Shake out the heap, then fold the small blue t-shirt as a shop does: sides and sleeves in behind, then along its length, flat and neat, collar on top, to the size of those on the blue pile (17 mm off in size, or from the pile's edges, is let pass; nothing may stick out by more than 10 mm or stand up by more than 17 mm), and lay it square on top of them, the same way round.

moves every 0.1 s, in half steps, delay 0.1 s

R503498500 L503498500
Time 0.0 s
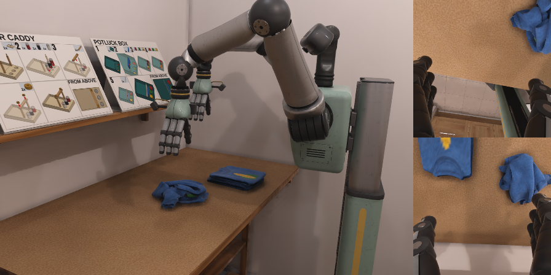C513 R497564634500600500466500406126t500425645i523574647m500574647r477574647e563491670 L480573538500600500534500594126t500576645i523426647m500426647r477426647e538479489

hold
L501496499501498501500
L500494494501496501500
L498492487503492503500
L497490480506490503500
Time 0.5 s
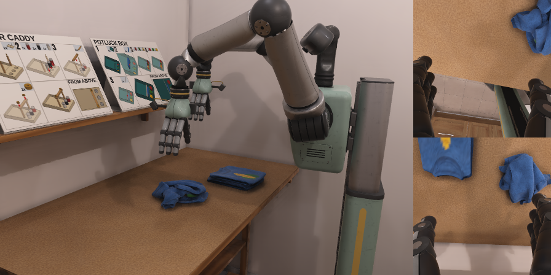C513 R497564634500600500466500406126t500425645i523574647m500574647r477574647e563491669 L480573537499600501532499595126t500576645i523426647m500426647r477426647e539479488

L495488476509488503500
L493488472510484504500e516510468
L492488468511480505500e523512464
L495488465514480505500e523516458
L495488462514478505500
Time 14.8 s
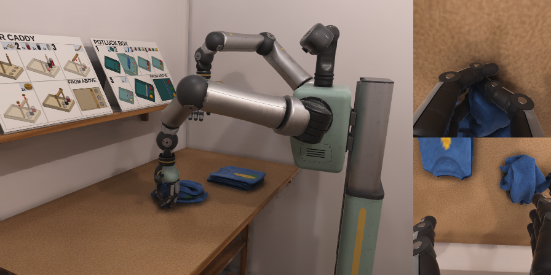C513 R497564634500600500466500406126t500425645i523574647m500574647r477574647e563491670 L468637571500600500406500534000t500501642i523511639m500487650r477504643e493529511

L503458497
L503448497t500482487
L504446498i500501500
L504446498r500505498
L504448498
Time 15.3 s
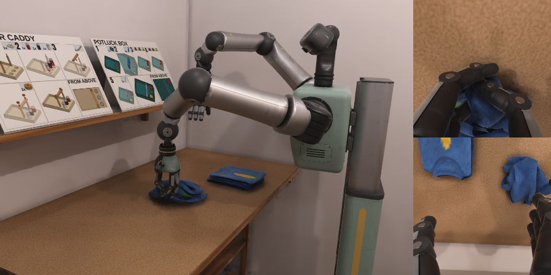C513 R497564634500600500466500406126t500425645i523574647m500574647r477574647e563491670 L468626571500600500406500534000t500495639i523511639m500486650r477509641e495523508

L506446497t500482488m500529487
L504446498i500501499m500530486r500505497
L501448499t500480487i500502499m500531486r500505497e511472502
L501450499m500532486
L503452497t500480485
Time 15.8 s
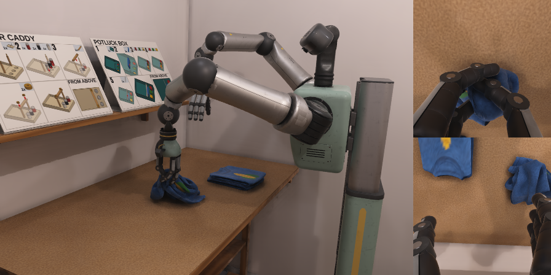C513 R497564634500600500466500406126t500425645i523574647m500574647r477574647e563491670 L468612570500600500406500534000t500496641i523513639m500485651r477512640e498516506

L503462497t500480485m500533485
L501474499i500501500
L503486500m500534485
hold
hold
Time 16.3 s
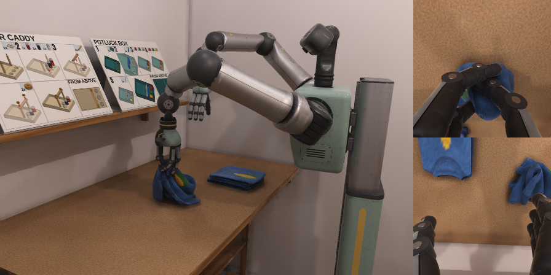C513 R497564634500600500466500406126t500425645i523574647m500574647r477574647e563491670 L468603570500600500406500533000t500495641i523514639m500484651r477513640e500512505

hold
hold
hold
hold
hold
hold
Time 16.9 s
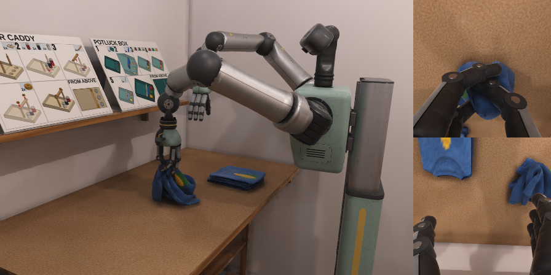C513 R497564634500600500466500406126t500425645i523574647m500574647r477574647e563491670 L469603570500600500406500534000t500494641i523514638m500483652r477513640e500512506

hold
hold
hold
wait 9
Lr500502499
hold
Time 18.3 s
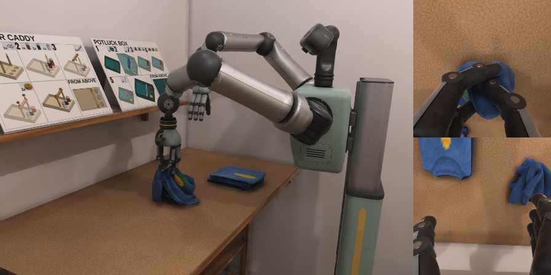C513 R497564634500600500466500406126t500425645i523574647m500574647r477574647e563491670 L469603570500600500406500534000t500494641i523514638m500483652r477513640e500512506

hold
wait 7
L501480499503498503500
L501460499506498505500
L503440497509500508500e522470474
L506426497510500510500e533454471
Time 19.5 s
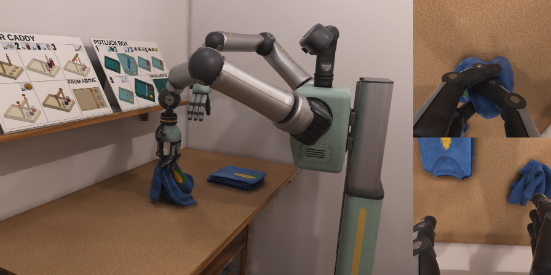C513 R497564634500600500466500406126t500425645i523574647m500574647r477574647e563491670 L468600569498600502406498533000t500495641i523514638m500483652r477513640e502510503

L507422496512500511500e536460468
L507420496513500509500e533472465
L506424497512500508500
L506426497510500510500
L506426497512500511500
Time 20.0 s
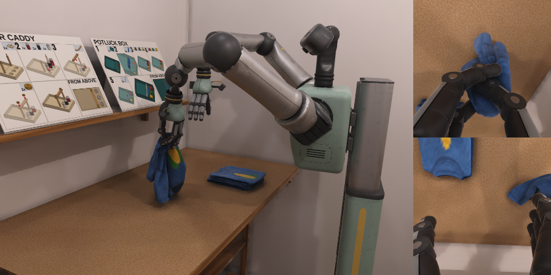C513 R497564634500600500466500406126t500425645i523574647m500574647r477574647e563491669 L469577568488598513407484532000t500494641i523514638m500483652r477513640e511501493

L504424498513500509500e532476472
L506420497513500512500e542468473
L507422496512500514500e539476470
L505420494513500515500
L504420496513500515500
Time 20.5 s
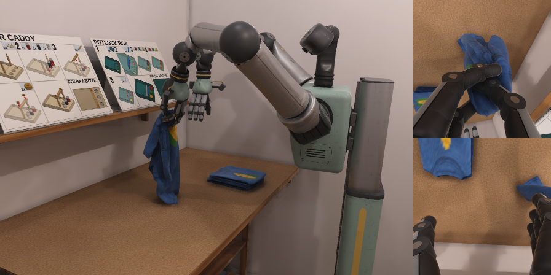C513 R497564634500600500466500406126t500425645i523574647m500574647r477574647e563491670 L470557568477594525409470529000t500494641i523514638m500483652r477513640e521495485

L505422494513500515500
L508420494513500515500
L508420494513500515500e528494476
L508422494513500515500e528492479
L507426496512498514500e518498484
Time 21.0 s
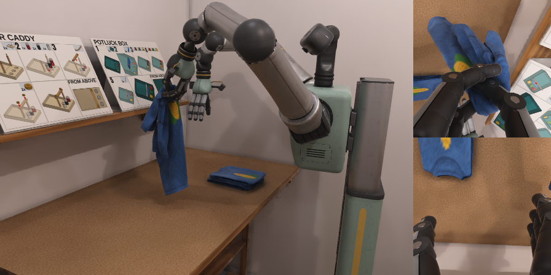C513 R497564634500600500466500406126t500425645i523574647m500574647r477574647e563491670 L470535566464586536415454524000t500494641i523514638m500483652r477513640e528494477

L507434496510498512500e508504488
L503448497510500510500e507504490
L501466499507500507500
L503482500
L504492501
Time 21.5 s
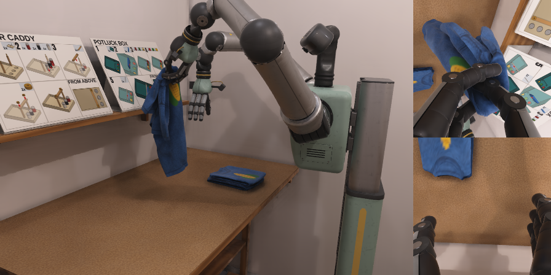C513 R497564634500600500466500406126t500425645i523574647m500574647r477574647e563491669 L470522565456579543419445519000t500494641i523514638m500483652r477513640e532494473

hold
hold
hold
hold
hold
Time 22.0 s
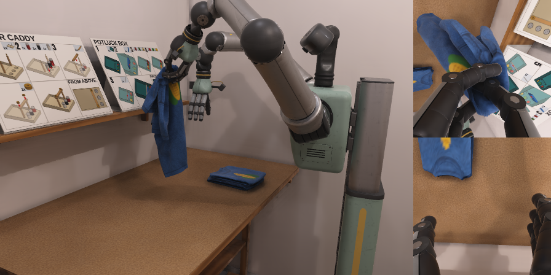C513 R497564634500600500466500406126t500425645i523574647m500574647r477574647e563491669 L471521565456579543419444519000t500494641i523514638m500483652r477513640e532494473

hold
hold
hold
hold
hold
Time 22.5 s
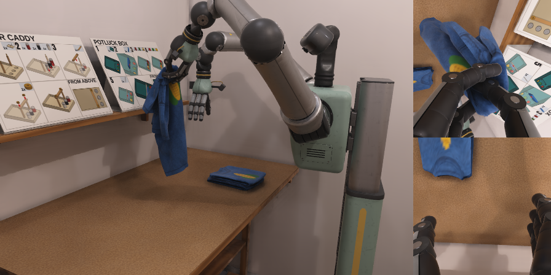C513 R497564634500600500466500406126t500425645i523574647m500574647r477574647e563491670 L471521565456579543419444519000t500493641i523514638m500483652r477513640e532494473

hold
hold
hold
hold
hold
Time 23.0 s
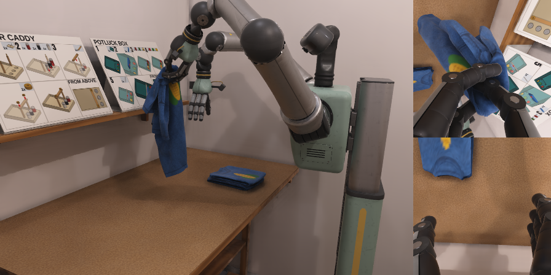C513 R497564634500600500466500406126t500425645i523574647m500574647r477574647e563491670 L471521565456579543419444519000t500494641i523514638m500483652r477513640e532494473

hold
hold
hold
hold
hold
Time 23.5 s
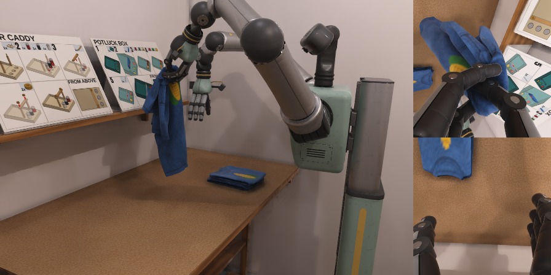C513 R497564634500600500466500406126t500425645i523574647m500574647r477574647e563491670 L471521565456579543419444519000t500493641i523514638m500483652r477513640e532494473

hold
hold
hold
hold
hold
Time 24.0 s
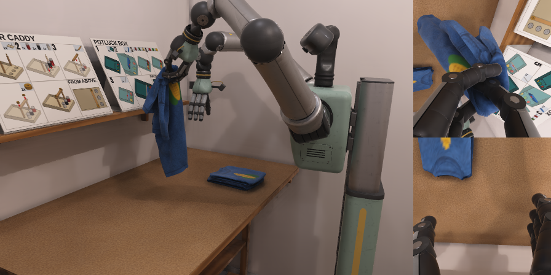C513 R497564634500600500466500406126t500425645i523574647m500574647r477574647e563491670 L471521565456579543419444519000t500494641i523514638m500483652r477513640e532494473

hold
hold
hold
hold
hold
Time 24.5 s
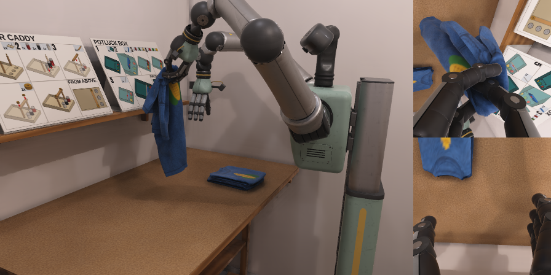C513 R497564634500600500466500406126t500425645i523574647m500574647r477574647e563491670 L471521565456579543419444519000t500493641i523514638m500483652r477513640e532494473

hold
hold
hold
hold
hold
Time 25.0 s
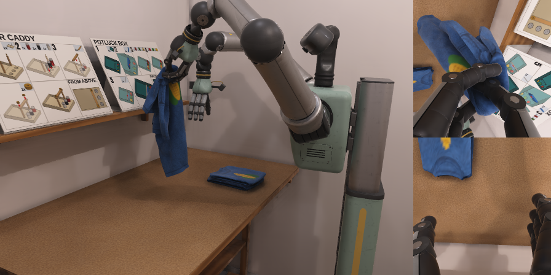C513 R497564634500600500466500406126t500425645i523574647m500574647r477574647e563491670 L471521565456579543419444519000t500494641i523514638m500483652r477513640e532494473

hold
hold
hold
hold
hold
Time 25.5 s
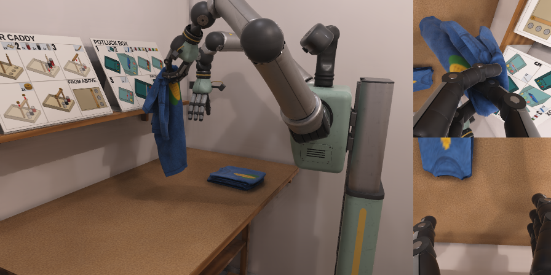C513 R497564634500600500466500406126t500425645i523574647m500574647r477574647e563491670 L471521565456579543419444519000t500493641i523514638m500483652r477513640e532494473

hold
hold
hold
hold
hold
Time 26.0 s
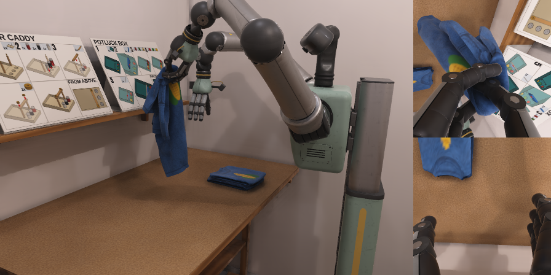C513 R497564634500600500466500406126t500425645i523574647m500574647r477574647e563491670 L471521565456579543419444519000t500494641i523514638m500483652r477513640e532494473

hold
hold
hold
hold
hold
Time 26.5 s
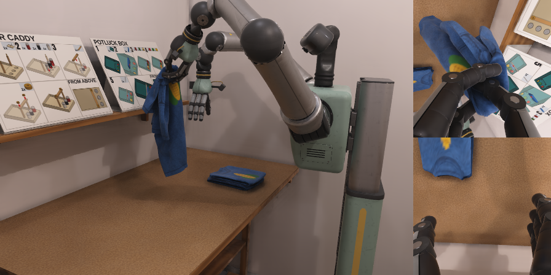C513 R497564634500600500466500406126t500425645i523574647m500574647r477574647e563491670 L471521565456579543419444519000t500494641i523514638m500483652r477513640e532494473

hold
hold
hold
hold
hold
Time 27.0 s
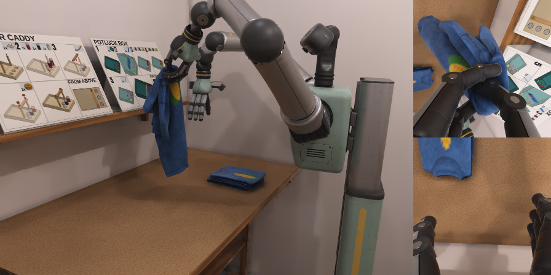C513 R497564634500600500466500406126t500425645i523574647m500574647r477574647e563491670 L471521565456579543419444519000t500494641i523514638m500483652r477513640e532494473

hold
hold
hold
hold
hold
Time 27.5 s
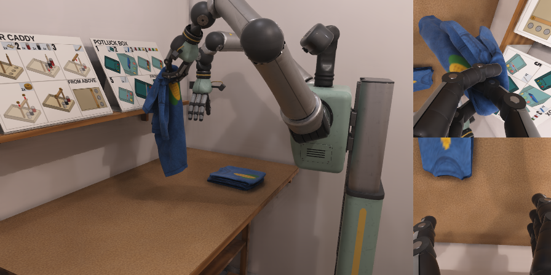C513 R497564634500600500466500406126t500425645i523574647m500574647r477574647e563491670 L471521565456579543419444519000t500494641i523514638m500483652r477513640e532494473

hold
R504494501497494503500t500501500 L504498501497506503500
R508490500496488504500i500499500m500499500r500499500e517492511 L506500503496512504500
R511484500493484507500t500503502i500498501m500498501r500498501e529482513 L509502503495518506500
R513480498490480507500t500501500i500499500m500499500r500499500e536480514 L509504503492522509500
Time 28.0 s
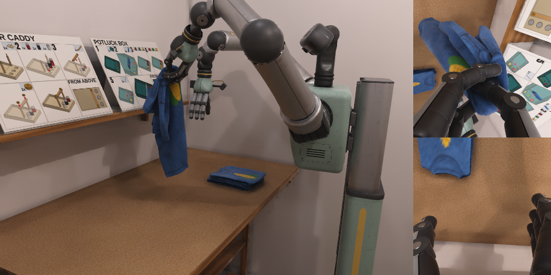C513 R498563634498600498472497404126t500426645i523573647m500573647r477573647e565490671 L471522565457579544422443525000t500493641i523514638m500483652r477513640e532494472

R511480497489478509500t500502500e536482514 L509504503493524510500
R508480497490478510500t500509502i500496501m500496501r500496501e534486516 L509504503492524509500
R507480496490478510500t500500499i500498499m500498499r500498499e526494519 L509504503492524509500
R508480494489476509500t500501500i500499500m500499500r500499500e521500522 L509504505492526509500
R508480494489476509500t500510502i500495501m500495501r500495501 L509504505492526509500
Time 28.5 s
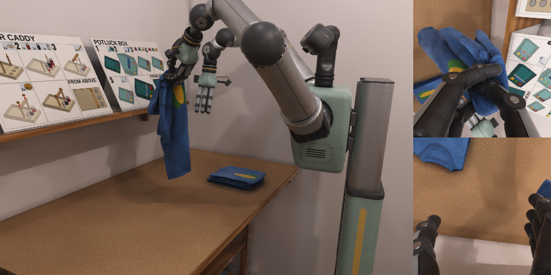C513 R500558632491599487493487401121t500430646i523569647m500569647r477569647e574485675 L472523566461579547435440546000t500494641i523514638m500483652r477513640e532496471

R508482494489478509500t500500499i500499500m500499500r500499500 L506504505492524509500
R507480493489478509500t500501500i500499500m500499500r500499500 L507504504492524509500
R504478493490478510500t500507501i500496501m500496501r500496501 L509504505492524509500
R504480493490476510500t500499498i500499499m500499499r500499499 L510504504492524509500
R505482491489476509500t500501500i500499500m500499500r500499500 L509504503492524509500
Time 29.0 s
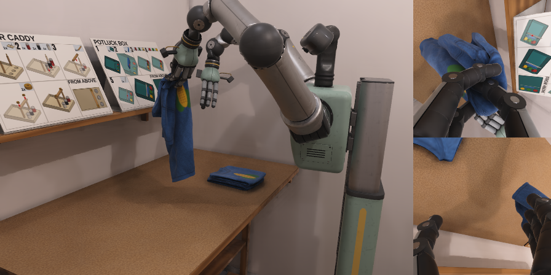C513 R501553630487596476516478404113t500436647i523566648m500566648r477566648e579487682 L474525567466580549453440564000t500493640i523514638m500483652r477513640e532496470

R504482493490478507500t500511501i500495501m500495501r500495501 L507504504492524509500
R503480494492478509500t500499498i500500499m500500499r500500499 L507504504492524509500t500482486
R503480494490478510500t500498499i500501499m500501499r500501499 L507504504492524509500
R503480491489478509500t500504500i500497500m500497500r500497500 L507504504492526509500e503496503
R501480493490478510500t500499499i500499500m500499500r500499500 L509506505493526510500e501498501
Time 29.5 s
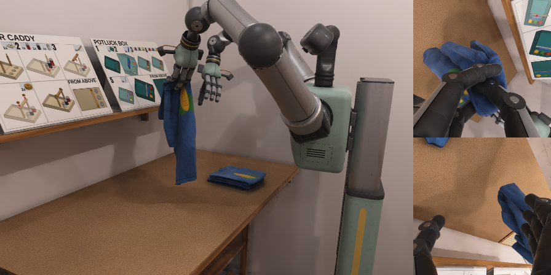C513 R501548628485593465536472411109t500437646i523564647m500564647r477564647e582489686 L475526568470581550472442576000t500493640i523514638m500483652r477514640e531496471

R500478492492480514500t500501499i500496500m500496500r500496500 L510504504496524510500e493506499
R501478490492480517500t500500499i500500499m500500499r500500499 L509504503496524510500e490510499
R500480489492482517500t500510501i500496501m500496501r500496501 L507504504496524510500
R498480490492482517500t500500499i500500499m500500499r500500499 L509506505496524510500
R498478490494482519500t500501499i500496499m500496499r500496499 L509506505498526511500
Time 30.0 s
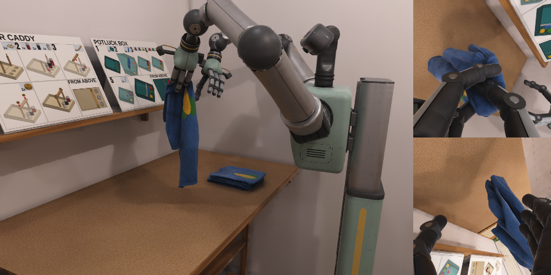C513 R500542624481587454558472423101t500442646i523561647m500561647r477561647e585491690 L477528569475581553498445584000t500492640i523514638m500482652r477514640e531498470

R498480487494482519500i500497499m500497499r500497499 L509504505498526511500
R498480484494482519500t500502500i500498500m500498500r500498500 L509502505496524510500
R498480484492480517500t500515501i500493501m500493501r500493501 L509504505496524510500
R497478486492480517500t500501500i500496500m500496500r500496500e504506507 L507504507498524511500
R495478487494482519500t500499500i500499500m500499500r500499500e504504507 L507504507498526511500
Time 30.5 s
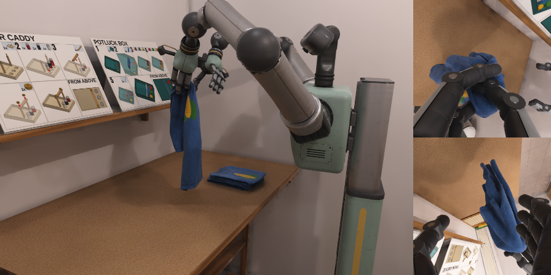C513 R499537621476580445575479437090t500447646i523555647m500555647r477555647e587494694 L478530571480581555524449583000t500493640i523514638m500483652r477514639e530499470

R497478483494482519500t500502500i500497500m500497500r500497500 L509504505496526510500
R498478482492482517500t500497499i500499500m500499500r500499500 L509504505496524510500e485508505
R497480483493482516500t500501499i500496500m500496500r500496500 L509504505496524510500e479514508
R494478483494482519500t500501500i500499500m500499500r500499500 L507504507496524510500
R494478480494482519500t500510500i500495500m500495500r500495500 L507504507498524511500
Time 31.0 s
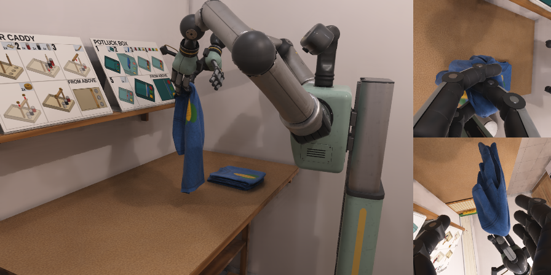C513 R497532616474573437586488451089t500445645i523552647m500552647r477552647e587496696 L480532572485581557545455577000t500492640i523514638m500482652r477514639e527501470

R495478482492482517500t500502500i500498500m500498500r500498500 L510504507498524511500
R497482483493484516500i500499500m500499500r500499500 L511504505497522509500
R498486487495488511500t500506500i500496500m500496500r500496500 L507502504497516506500
R500490492496492507500t500499500i500499500m500499500r500499500 L504502504499510504500
R501494496t500501500i500499500m500499500r500499500 L504500501500506503500
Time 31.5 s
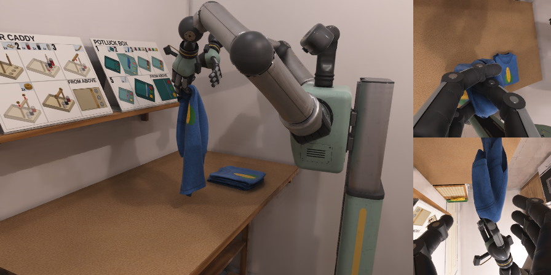C513 R495527611474565428594499466079t500451645i523548647m500548647r477548647e585498697 L481533574489581557564462567000t500493640i523514638m500482652r477514639e527501471

L503498500499502501500
hold
hold
hold
hold
